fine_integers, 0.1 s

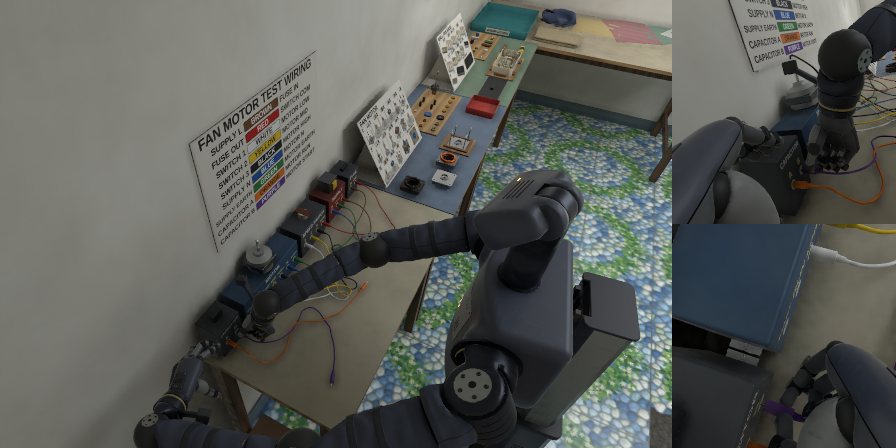R 673 83 42, 50 50 -71, -12 -77 -63, 0, tips 17 36 106, 18 56 109, 7 45 63, -10 43 56, -21 42 51. L 637 240 153, -16 -58 -80, -44 76 -47, 96, tips 15 12 123, 21 -106 124, 4 -106 125, -13 -107 122, -28 -104 102. Camera 189 613 1166, 25 -67 -70, -93 -36 1
67319,8320,4243,-24131,3752,-5998,0,1651,3597,10585,1843,5620,10858,675,4454,6312,-992,4339,5591,-2148,4200,5085,63736,23983,15317,5625,-26769,8131,9600,1501,1200,12308,2109,-10566,12423,398,-10620,12530,-1253,-10690,12154,-2813,-10437,10222

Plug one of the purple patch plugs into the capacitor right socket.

68139,8171,4279,-24127,3764,-6029,31,2050,5542,9363,2343,3605,9374,673,4458,6348,-1018,4284,5641,-2122,4149,5149,63895,23985,15205,5627,-26755,8120,9600,1500,1196,12309,2112,-10563,12425,397,-10616,12531,-1257,-10692,12153,-2816,-10435,10224
